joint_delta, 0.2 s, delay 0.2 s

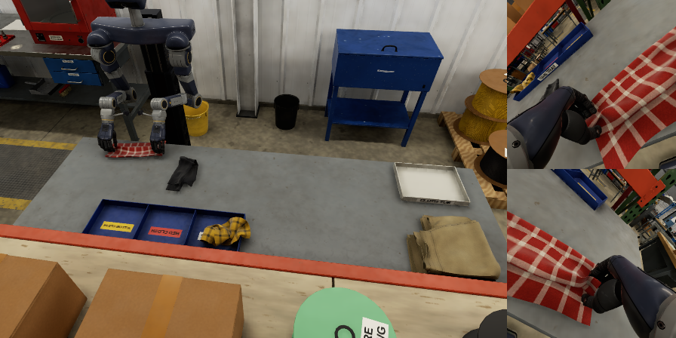R joints 33 -9 -44 118 -11 -73 7, 408 -134 19, 1 0 -100, 100 2 1, 24, tips 16 27 125, 21 66 126, 4 65 126, -12 66 122, -28 69 109. L joints -3 -7 -19 118 -16 -76 20, 396 112 19, 1 0 -100, -100 -2 -1, 24, tips 15 -26 125, 21 -66 126, 4 -66 126, -12 -66 122, -28 -91 109. Torso joints 592. Base. Camera 1684 790 1183, -71 -9 -70, -11 99 -2

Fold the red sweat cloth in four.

R519461495517488513475481t500510500i500489500m500490500r500491500l500489500 L496476497517489504504482t500490500i500511500m500510500r500508500l500500500 B500500500
